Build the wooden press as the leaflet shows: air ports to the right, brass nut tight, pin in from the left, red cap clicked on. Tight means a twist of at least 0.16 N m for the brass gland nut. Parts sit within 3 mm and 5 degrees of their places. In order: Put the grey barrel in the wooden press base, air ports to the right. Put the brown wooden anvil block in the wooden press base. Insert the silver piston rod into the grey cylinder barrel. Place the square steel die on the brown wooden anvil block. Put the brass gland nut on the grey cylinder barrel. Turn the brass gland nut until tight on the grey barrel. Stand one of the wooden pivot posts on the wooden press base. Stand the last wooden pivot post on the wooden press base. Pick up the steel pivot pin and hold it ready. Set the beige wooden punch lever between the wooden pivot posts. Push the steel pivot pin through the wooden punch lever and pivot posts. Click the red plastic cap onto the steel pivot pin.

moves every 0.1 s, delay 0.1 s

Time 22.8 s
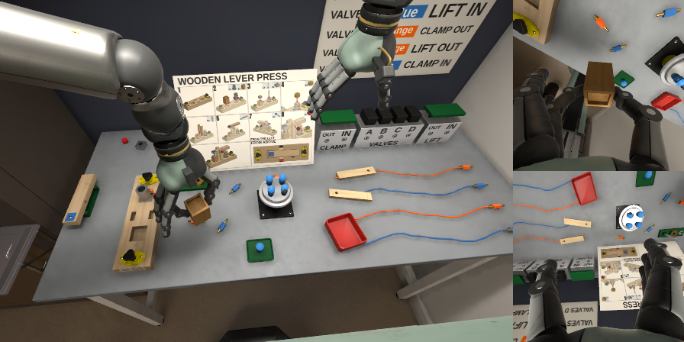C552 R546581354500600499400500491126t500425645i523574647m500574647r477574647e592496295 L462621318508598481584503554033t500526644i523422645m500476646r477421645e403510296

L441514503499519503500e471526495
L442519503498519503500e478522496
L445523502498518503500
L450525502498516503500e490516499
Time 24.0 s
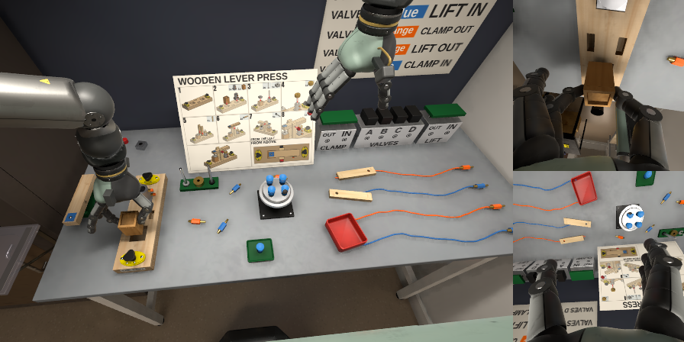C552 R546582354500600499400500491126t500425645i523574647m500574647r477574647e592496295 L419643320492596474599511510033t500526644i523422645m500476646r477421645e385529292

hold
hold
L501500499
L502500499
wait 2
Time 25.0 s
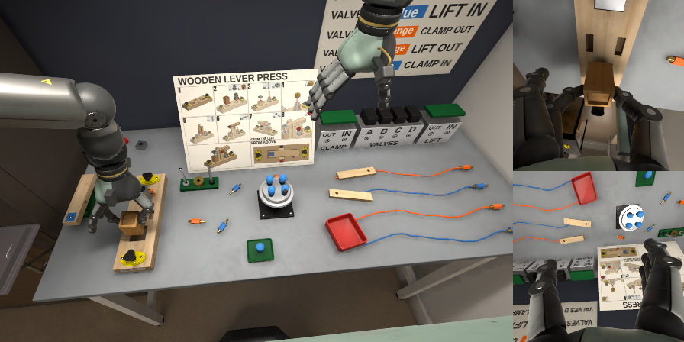C552 R546582354500600499400500491126t500425645i523574647m500574647r477574647e592496295 L419643320492596475599511509033t500526644i523422645m500476646r477421645e385530293

L502505493
L502504496e501508503
L501503497e499510502
L501502497e500509502
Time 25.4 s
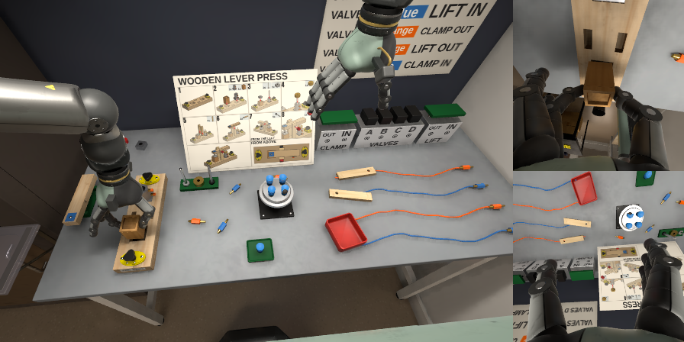C552 R546581354500600499400500491126t500425645i523574647m500574647r477574647e592496295 L419645318491596475599512508033t500526644i523422645m500476646r477421645e384532293

L503501497e500507502
L503500496
L502501497499500500500
L501502499498500498500
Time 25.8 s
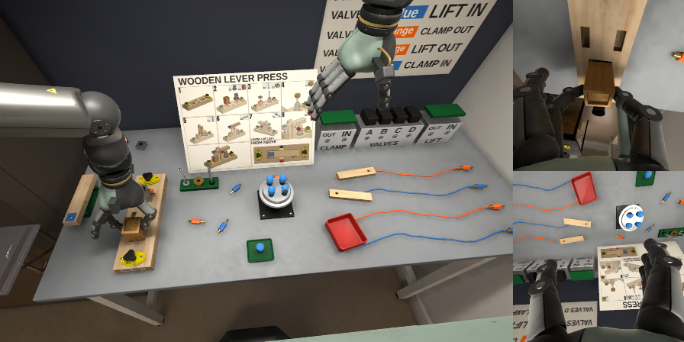C552 R546582354500600499400500491126t500425645i523574647m500574647r477574647e592496295 L420646317491596475599512508033t500526644i523422645m500476646r477421645e384534293

L498503501497500496500
L496505503496500494500
L496507503495500494500
L497509502496500495500
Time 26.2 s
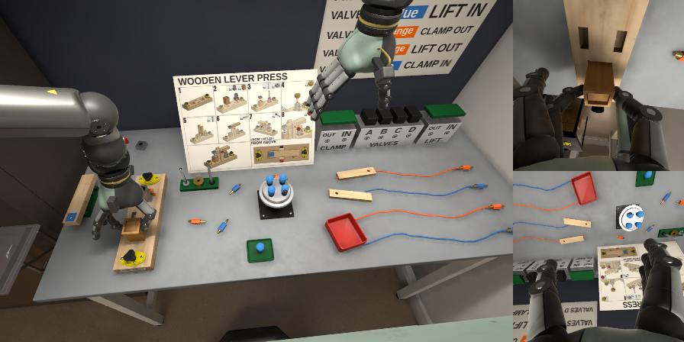C552 R546582354500600499400500491126t500425645i523574647m500574647r477574647e592496295 L419648318497595469600506507033t500526644i523422645m500476646r477421645e384537294

L498507500498500497500
hold
L500500499
hold
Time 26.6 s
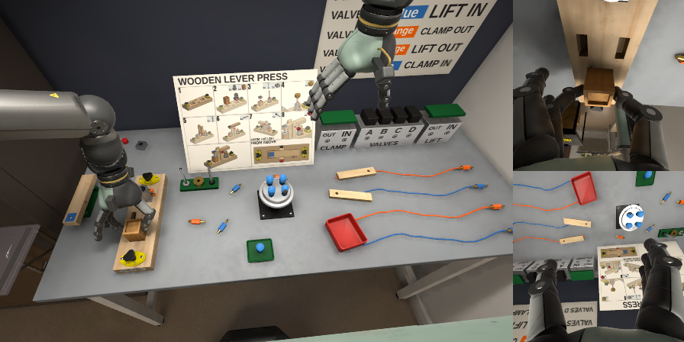C552 R546582354500600499400500491126t500425645i523574647m500574647r477574647e592496295 L419651319501594466600502507033t500526644i523422645m500476646r477421645e384538294

hold
L500499499t500486496m500522493
Lt500501500m500501500
Lm500499500
hold
Lt500500499
L500499499t500501500m500500499
Lt500504500i500498499m500496500r500498499
Lt500509500i500488494m500490500r500488493
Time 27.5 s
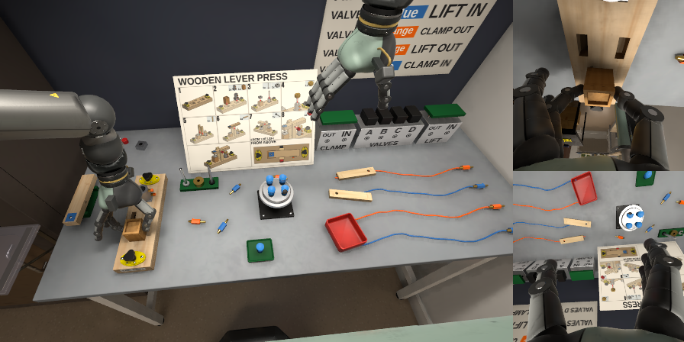C552 R546582354500600499400500491126t500425645i523574647m500574647r477574647e592496295 L419651319500594466600502507038t500529644i523422645m500473646r477421645e384538294

Lt500511500i500483491m500489500r500484490
L501499499t500508500i500484490m500493500r500482488
Li500488491r500487491
L501497499t500498501i500492493m500502501r500490493
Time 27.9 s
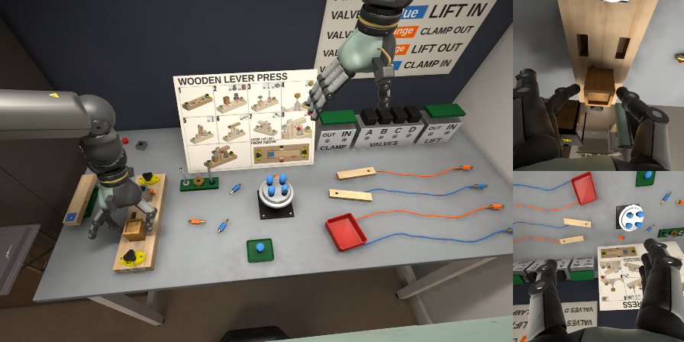C552 R546582354500600499400500491126t500425645i523574647m500574647r477574647e592496295 L419651319500594466600502507057t500538644i523405636m500463646r477407636e384538294

L500490499t500497500m500505500r500496496
L500481499t500489499i500496497m500516498r500501500
L500475498t500498500i500496496m500501500r500499499
L502475500i500496496r500498498
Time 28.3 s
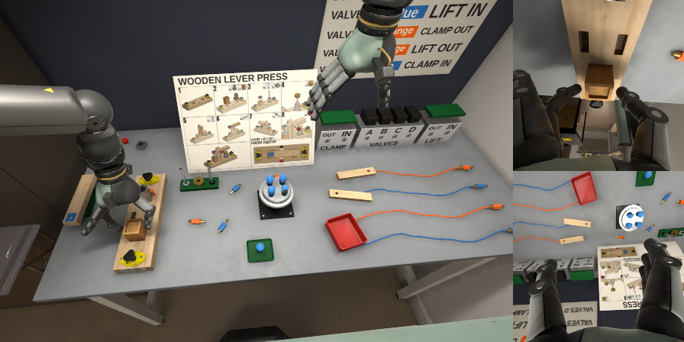C552 R546582354500600499400500491126t500425645i523574647m500574647r477574647e592496295 L419647319500594467600502507049t500535645i523401632m500469646r477401632e383536293

L508481512503502499500i500497497r500497498
L516489526506504499500r500496496
L522491536508505499500
L526490542510505499500
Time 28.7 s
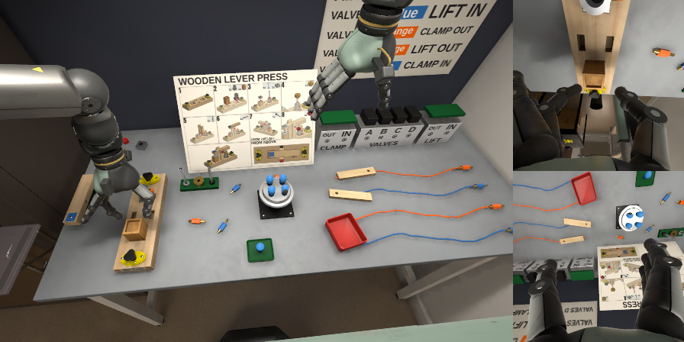C552 R546582354500600499400500491126t500425645i523574647m500574647r477574647e592496295 L423638327500596472600501504051t500535645i523398629m500466647r477400631e387531295

L526489543511505500500
L527488543511506500500
L526489542511506499500
L524490540511505499500
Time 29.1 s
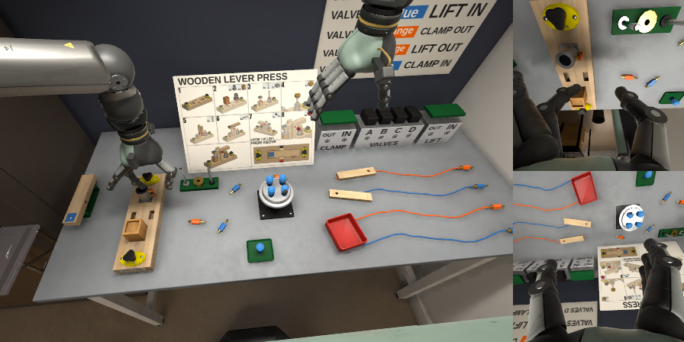C552 R546582354500600499400500491126t500425645i523574647m500574647r477574647e592496295 L433634344499599485600500496051t500535645i523398629m500466647r477398629e395529300

L520491534509504500500e524496511
L515495526507503501500e521497509
L509508515504502500500
L503519504
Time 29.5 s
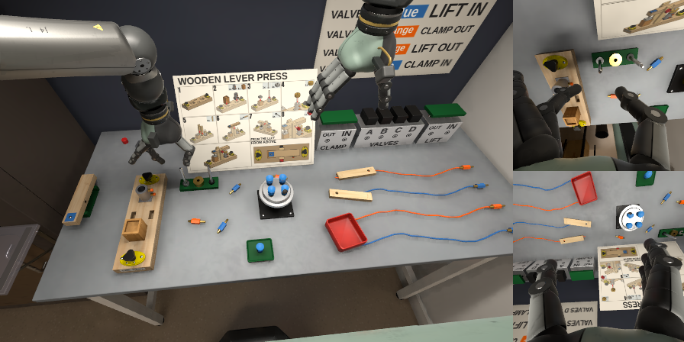C552 R546581354500600499400500491126t500425645i523574647m500574647r477574647e592496295 L442631361499600499599501489051t500535645i523398629m500466647r477398629e405528305

L499516499501500500500
hold
hold
hold
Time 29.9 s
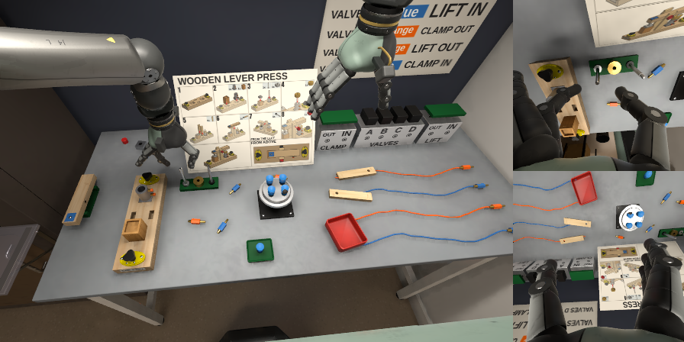C552 R546581354500600499400500491126t500425645i523574647m500574647r477574647e592496294 L443637361499600500599501489051t500535645i523398629m500466647r477398629e406531306

hold
hold
L498501500t500497500m500503500
L497502501t500495500m500505500
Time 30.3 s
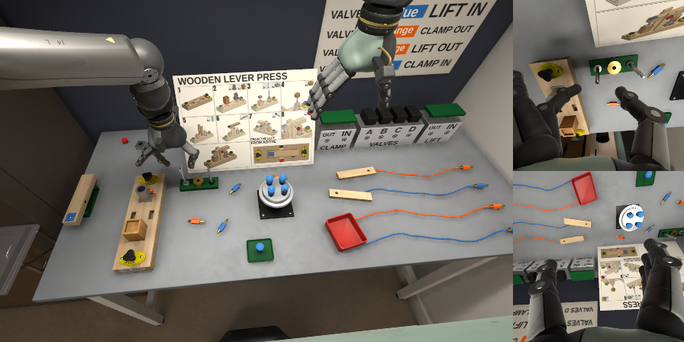C552 R546581354500600499400500491126t500425645i523574647m500574647r477574647e592496295 L443637361499600500599501489051t500535645i523398629m500466647r477398629e405531306

L498503500
L499504499t500495500m500505500
L500505499t500495500m500505500
L500505499t500495500m500505500
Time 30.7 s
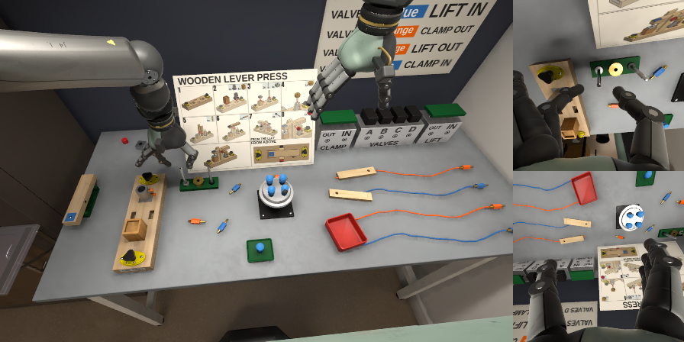C552 R546581354500600499400500491126t500425645i523574647m500574647r477574647e592496295 L442639362499600500599501489041t500530645i523398629m500472647r477398629e406532306

L500506498t500495500m500505500
L500507498t500495500m500505500
L500507499t500495500m500505500
L500507499t500495500m500505500
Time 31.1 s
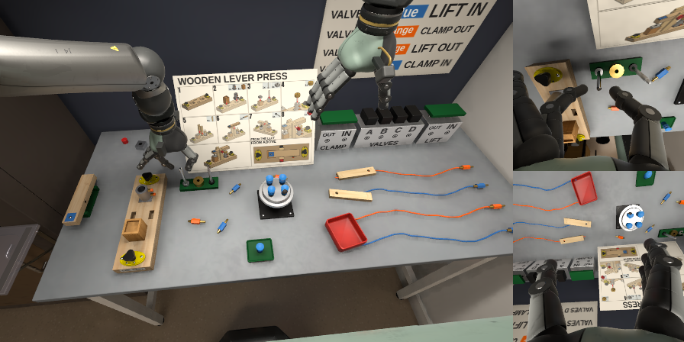C552 R546581354500600499400500491126t500425645i523574647m500574647r477574647e592496295 L442642362499600500599501489030t500525645i523398629m500477647r477398629e406534307

L500507499t500495500m500505500
L500507499t500495500m500505500
L500505499t500495500m500505500
Lt500495500m500505500
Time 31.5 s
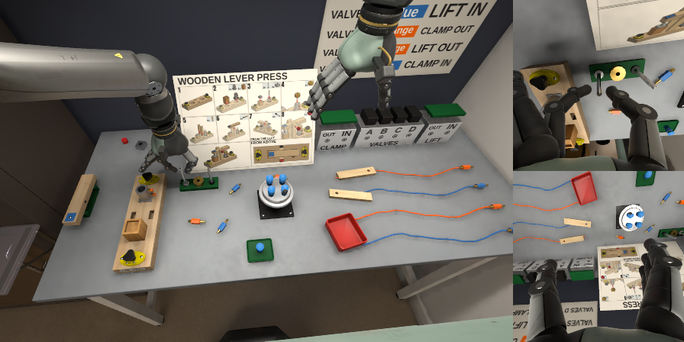C552 R546581354500600499400500491126t500425645i523574647m500574647r477574647e592496295 L442645362499600500599501489020t500520645i523398629m500482647r477398629e406536307

Lt500495500m500505500
Lt500495500m500505500
Lt500495500m500505500
Lt500495500m500505500
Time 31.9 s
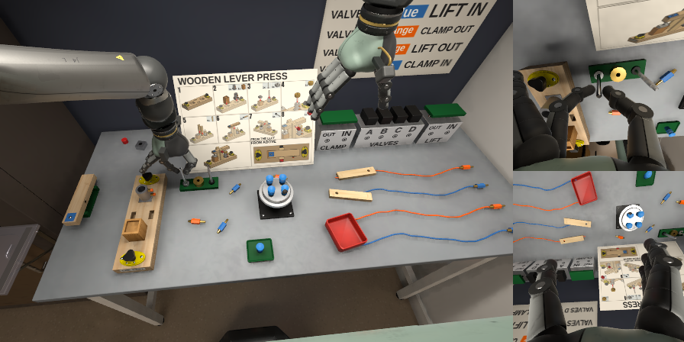C552 R546581354500600499400500491126t500425645i523574647m500574647r477574647e592496295 L442645362499600500599501489008t500514645i523398629m500489647r477398629e406536307

Lt500499500m500501500
Lt500497499i500501501m500507497r500501501
L499497498t500493497i500505504m500513494r500504503
L499487498t500490495i500506505m500517492r500506505
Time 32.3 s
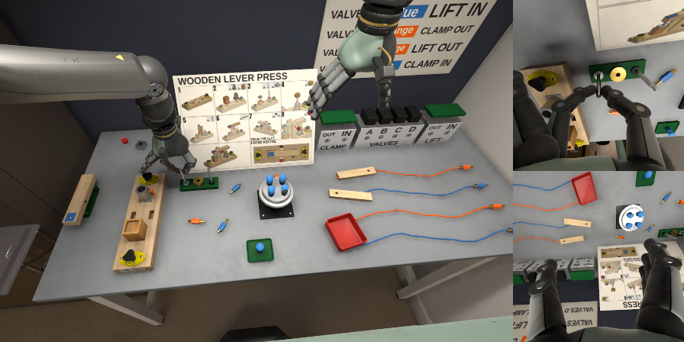C552 R546581354500600499400500491126t500425645i523574647m500574647r477574647e592496295 L442645362499600500599501489005t500513645i523398629m500490647r477398629e406536307

L499476498501499500500i500506505m500515492r500506505
L492471493502498500500t500489495i500506505m500516492r500506505
L482470486503496500500i500506505r500506505
L473468481505494500500t500490496i500507505m500516493r500507504
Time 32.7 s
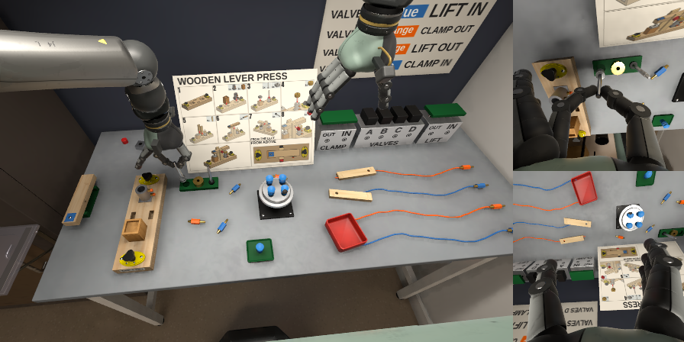C552 R546582354500600499400500491126t500425645i523574647m500574647r477574647e592496294 L439635360499600502600502491003t500512644i523405635m500491646r477405635e403531304

L467467478506493500500i500507504r500507504
L463473475507493500500i500506504r500507504
L463480474507493500500i500507504r500507504
L466488476506493500500i500507504e468496466
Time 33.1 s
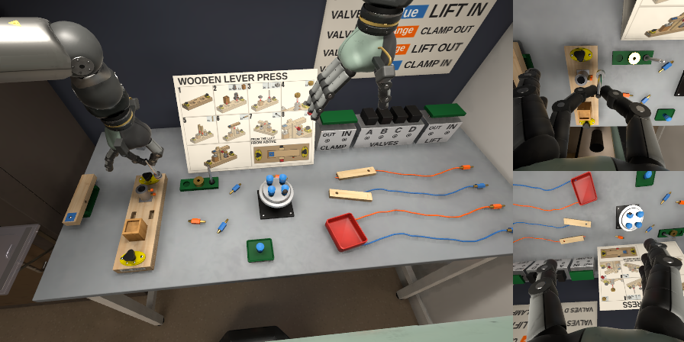C552 R546581354500600499400500491126t500425645i523574647m500574647r477574647e592496295 L425623351498599512600501502003t500512644i523413641m500491646r477413640e386524291

L473496481505494500500i500504502r500506503
L485508489i500503501r500506503
L496516497e496513502
L501513500i500503501e500511506
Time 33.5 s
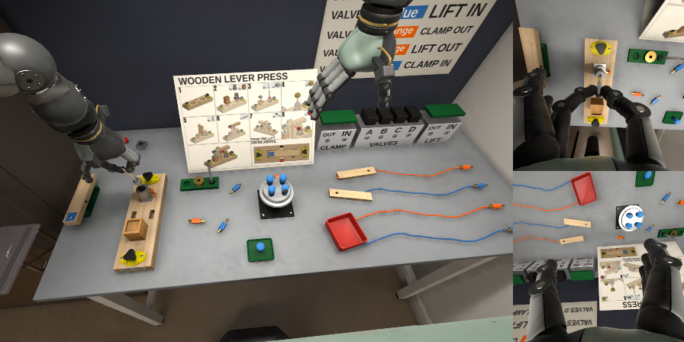C552 R546581354500600499400500491126t500425645i523574647m500574647r477574647e592496295 L416624345498598517600501508003t500512644i523419644m500491646r477420644e374524279

hold
hold
hold
hold
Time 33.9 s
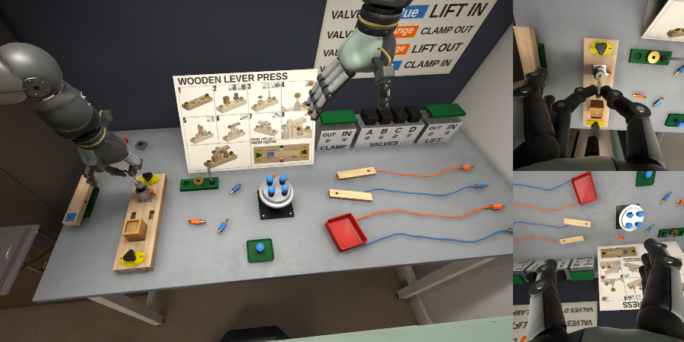C552 R546582354500600499400500491126t500425645i523574647m500574647r477574647e592496295 L416626345498598517600501508003t500512644i523421644m500491646r477422645e374527280

hold
L502503499500498503500
L504506499500497506500
L503506498
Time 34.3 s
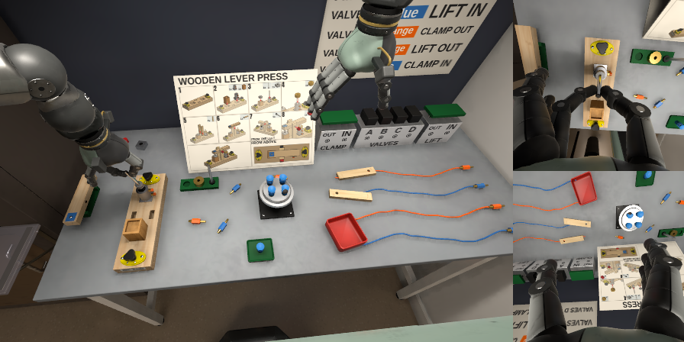C552 R546581354500600499400500491126t500425645i523574647m500574647r477574647e592496295 L416627345494598517599504510003t500511644i523421644m500491646r477422645e375527281

L502504498
L500502497
L500501497
hold
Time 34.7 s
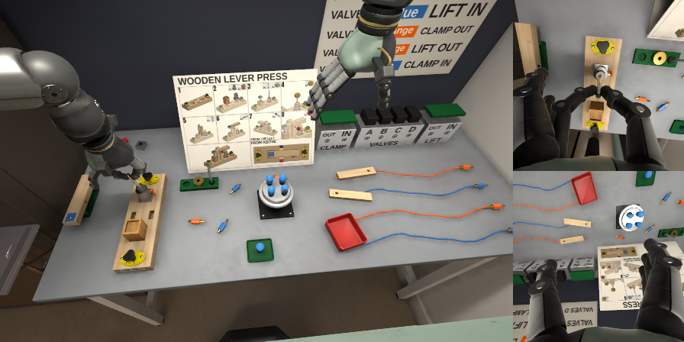C552 R546582354500600499400500491126t500425645i523574647m500574647r477574647e592496295 L417630344492598517599506511003t500511644i523421644m500491646r477422645e376527283

L500500498
L501501500498500500500
L501502502495500500500
L500503505492500500500
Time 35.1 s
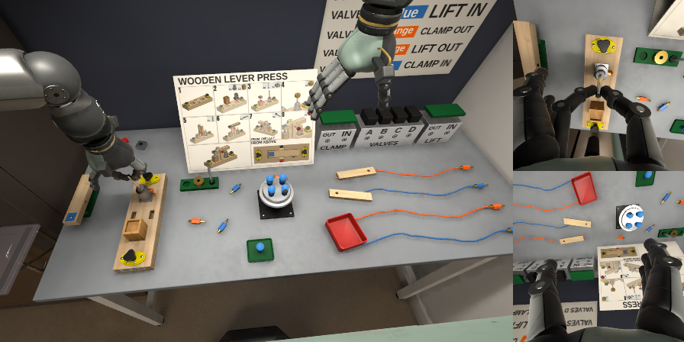C552 R546581354500600499400500491126t500425645i523574647m500574647r477574647e592496295 L417630344492599515599506511003t500512644i523421644m500491646r477422645e377528284

L500504507490501499500
L500502505493500499500
L500500501
L500499498500500500500
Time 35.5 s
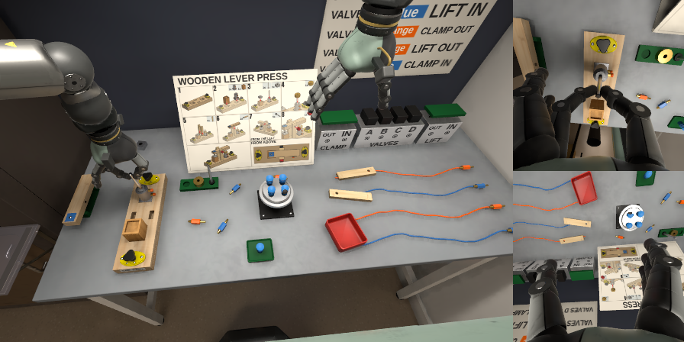C552 R546582354500600499400500491126t500425645i523574647m500574647r477574647e592496295 L416632346493600504599507510003t500511644i523421644m500491646r477422645e382528289

hold
L501500499
L501506500499500500500
L500513501498500500500
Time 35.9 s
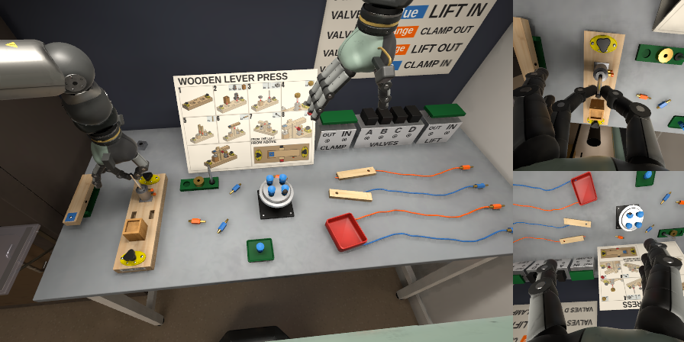C552 R546581354500600499400500491126t500425645i523574647m500574647r477574647e592496295 L416632347493600504599507510003t500511644i523421644m500491646r477422645e382528290

L500516502498500500500
L500517501498500500500
L500514500
L501511500499500500500
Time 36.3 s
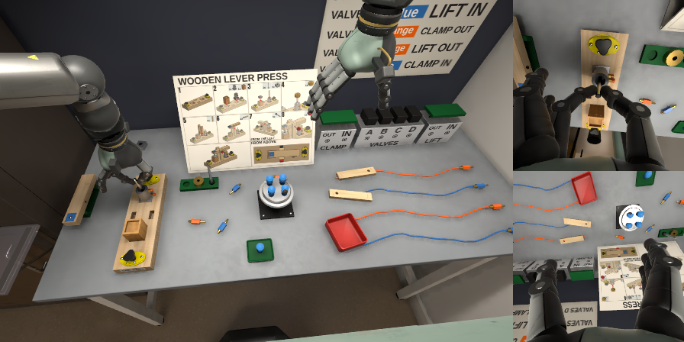C552 R546582354500600499400500491126t500425645i523574647m500574647r477574647e592496295 L416640347493600500599507509003t500511644i523421644m500491646r477422645e384532292

L501505500
hold
hold
Lt500495498m500508497
L500499499t500499500m500501500
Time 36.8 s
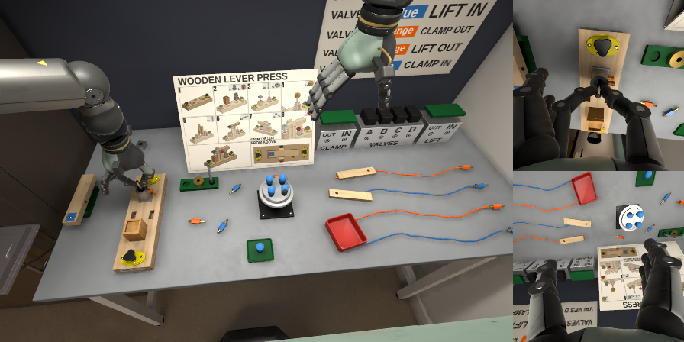C552 R546582354500600499400500491126t500425645i523574647m500574647r477574647e592496295 L416642348493600500599507509003t500512644i523421644m500491647r477422645e385534294

Lt500501500m500499500
hold
Lt500501499m500500499
Lt500502500m500499500
Lt500505500i500498499m500495500r500498499
Lt500510500i500488494m500490500r500488494
Lt500508500i500484490m500492500r500486492
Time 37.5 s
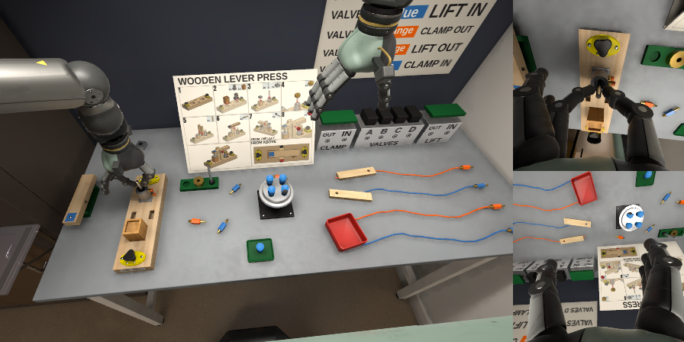C552 R546582354500600499400500491126t500425645i523574647m500574647r477574647e592496295 L416642348493600500599507509011t500516645i523420644m500487647r477421644e385534294

Lt500505500i500485490r500486492
L500494498t500501500i500488491m500499500r500487491
L500478498t500503500i500492494m500497500r500490492
L499468503501501499500t500506500i500494496m500493500r500493494
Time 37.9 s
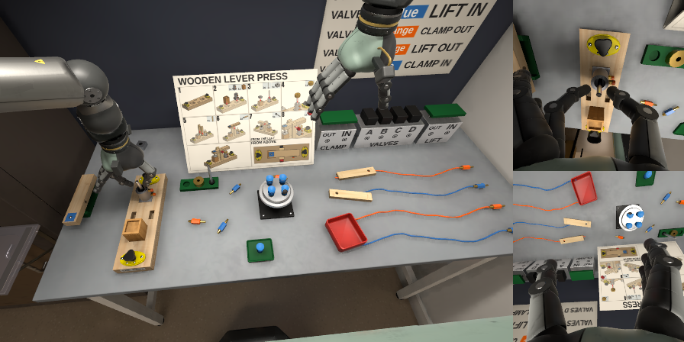C552 R546582354500600499400500491126t500425645i523574647m500574647r477574647e592496295 L416638347493600500599507509024t500522645i523401632m500480647r477402633e385532293

L493482519504503499500t500509500m500490500
L485502537506505498500t500511500i500498498m500489500r500497498
L480514550508507498500t500510500m500491500e507521512
L478517557510508497500e509524514
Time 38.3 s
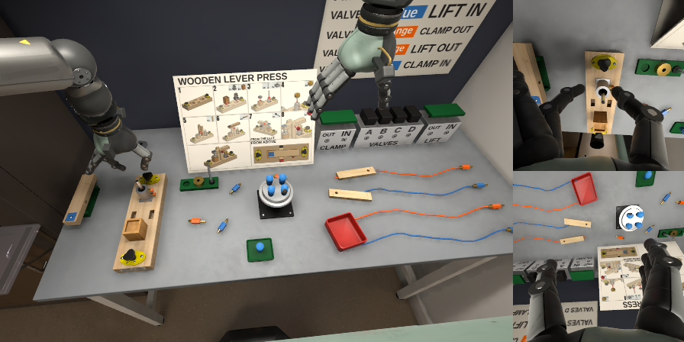C552 R546581354500600499400500491126t500425645i523574647m500574647r477574647e592496295 L411636362496600508600504503046t500532645i523398630m500469647r477397629e385533295

L477518558511508497500
L478516557512508498500
L478516557512508499500
L479515553511507499500
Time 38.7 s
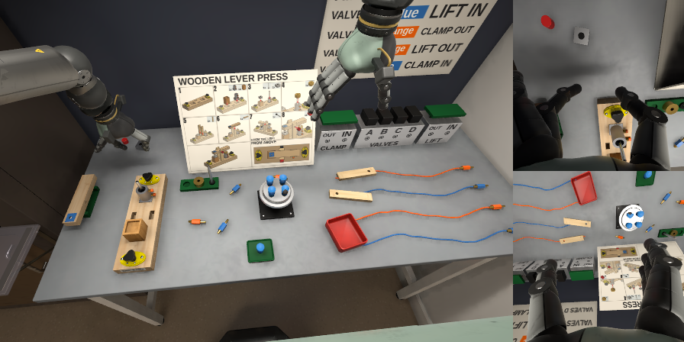C552 R546582354500600499400500491126t500425645i523574647m500574647r477574647e593496295 L402643385501598521600501492052t500535645i523398629m500466647r477397629e390541299

L482514547510506499500
L486514537509505500500
L493518519
L498521505503501500500
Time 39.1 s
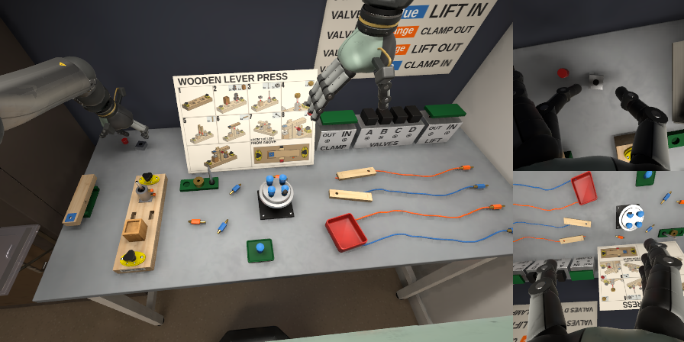C552 R546582354500600499400500491126t500425645i523574647m500574647r477574647e592496294 L395649404504594532599501484052t500536645i523397629m500466647r477397629e402554307

L501514498
hold
hold
hold
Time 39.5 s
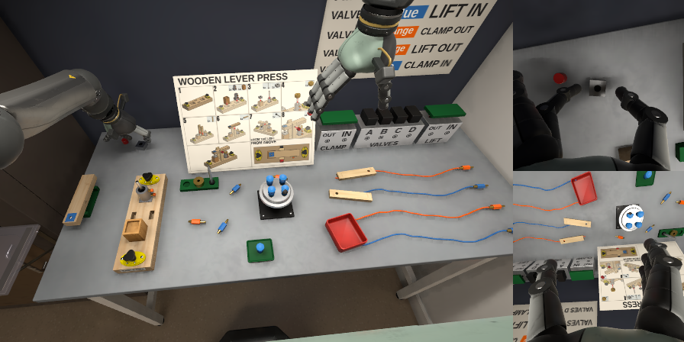C552 R546582354500600499400500491126t500425645i523574647m500574647r477574647e593496295 L395655404505594534599501483052t500536645i523397629m500466647r477397629e405559308

hold
hold
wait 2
L499504496500501500500t500498500m500503500
L498511495t500495500m500506500
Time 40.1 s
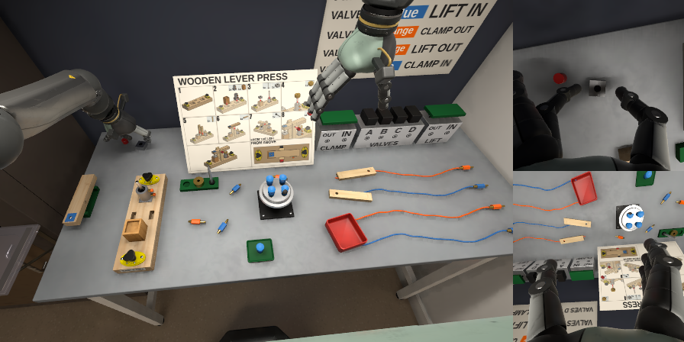C552 R546582354500600499400500491126t500425645i523574647m500574647r477574647e592496295 L395655404505594534599501483052t500536645i523397629m500466647r477397629e405559308

L499514496t500491500m500509500
L500512497t500489500m500511499
L501507498t500488500m500512500
L501501498t500490500m500505500
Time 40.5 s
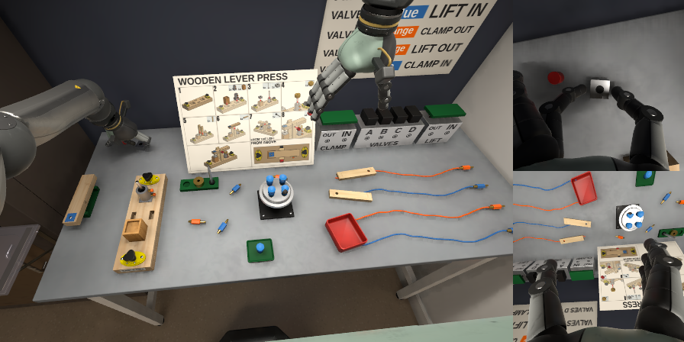C552 R546582354500600499400500491126t500425645i523574647m500574647r477574647e592496294 L394661404505594534598501482033t500527645i523397629m500476647r477397629e406564308

Lt500498500m500505500
Lt500496499i500501501m500509497
Lt500486494i500503503m500525489r500503503
Lt500476489i500506505m500536480r500506505
Lt500474488i500506505m500537479r500508506
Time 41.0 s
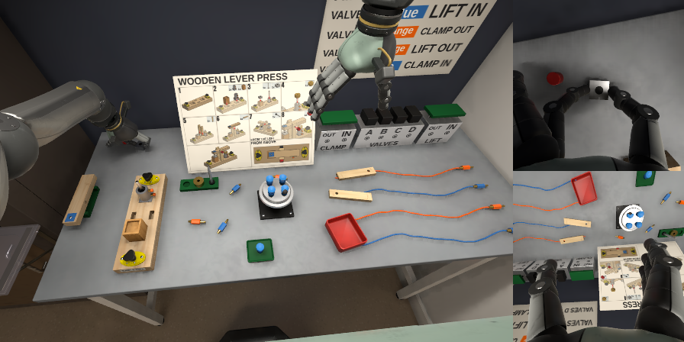C552 R546582354500600499400500491126t500425645i523574647m500574647r477574647e592496295 L394661404505594534598501482025t500523645i523398630m500481646r477398630e407564308

Lt500474488i500506505m500538479r500506505
Li500506505r500506505
Li500507505r500507505
Li500507504r500506504
